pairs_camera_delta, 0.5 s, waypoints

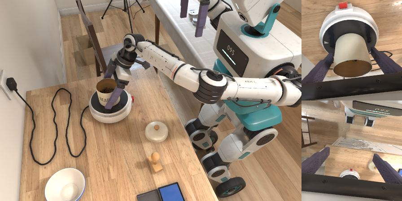R 148 -284 856, 0 67 75, 29 71 -64, 128. L -181 -22 944, -48 69 55, 29 71 -64, 111. Camera 1689, 0 -66 -75

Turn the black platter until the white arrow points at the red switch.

R: position x=+0 y=+0 z=+0 | L: position x=+0 y=+8 z=+9
